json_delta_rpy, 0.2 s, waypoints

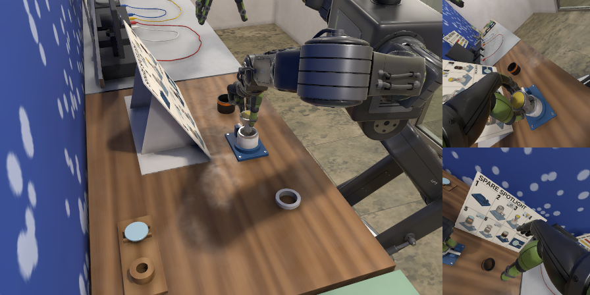R 386 -158 311, 0 0 -100, 100 8 0, 96, tips 15 -12 123, 21 106 124, 4 106 125, -13 107 122, -28 104 102. L 332 24 113, 1 -5 -100, -14 99 -5, 41, tips 15 -18 124, 23 -75 125, 6 -74 125, -10 -43 56, -22 -42 51. Base. Camera 464 843 658, -6 -78 -62, -100 8 0

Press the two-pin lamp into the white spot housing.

{"right": {"position": {"x": -0.1, "y": 0.1, "z": 0.0}, "rotation": {"roll": -0.1, "pitch": 0.0, "yaw": 0.0}}, "left": {"position": {"x": 0.1, "y": -0.2, "z": -8.5}, "rotation": {"roll": 0.0, "pitch": -0.4, "yaw": -0.5}, "grip": 0.28, "thumb": {"thumb_x": 1.6, "thumb_y": -20.0, "thumb_z": -4.0}, "index": {"index_x": -0.4, "index_y": 9.9, "index_z": -1.3}, "middle": {"middle_x": 0.5, "middle_y": 9.1, "middle_z": -2.3}, "ring": {"ring_x": -0.4, "ring_y": 0.5, "ring_z": -0.2}, "little": {"little_x": 0.4, "little_y": 0.0, "little_z": -0.1}}, "base": {"forward": 0.1, "left": 0.1, "turn_left": 0.0}}
